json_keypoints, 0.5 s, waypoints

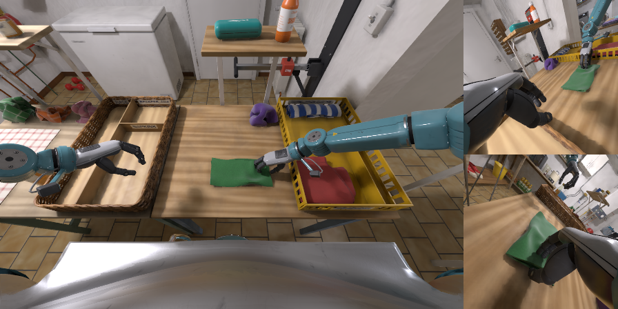R 411 -141 17, 1 12 -99, 7 99 12, 35, tips 16 23 123, 21 73 125, 4 75 125. L 353 295 162, -2 -40 -92, -84 50 -20, 25, tips 15 -27 124, 21 -67 126, 4 -67 126. Base. Head 0 57. Camera 127 0 582, 54 0 -84, 0 -100 0
{"right": {"points": [410.1, -156.4, 136.2, 409.3, -168.8, 13.7, 413.3, -114.1, 20.6], "thumb": [15.7, 23.4, 123.4], "index": [20.8, 72.7, 124.9], "middle": [4.3, 74.6, 124.6]}, "left": {"points": [354.6, 342.4, 271.7, 333.8, 305.7, 157.2, 371.5, 283.5, 166.2], "thumb": [14.8, -27.1, 124.3], "index": [20.9, -66.8, 125.6], "middle": [4.0, -66.8, 125.5]}, "base": [0.0, 0.0, 0.000], "head": [0.001, 1.000]}

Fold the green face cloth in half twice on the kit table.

{"right": {"points": [410.3, -152.2, 134.1, 410.5, -146.6, 13.3, 412.5, -118.5, 18.0], "thumb": [16.6, 39.9, 120.1], "index": [20.8, 60.1, 122.4], "middle": [4.3, 64.8, 123.3]}, "left": {"points": [354.5, 341.4, 271.9, 333.8, 304.7, 157.3, 371.2, 282.6, 166.2], "thumb": [14.9, -27.6, 124.3], "middle": [4.0, -66.0, 125.5]}, "base": [0.0, -0.7, 0.000]}
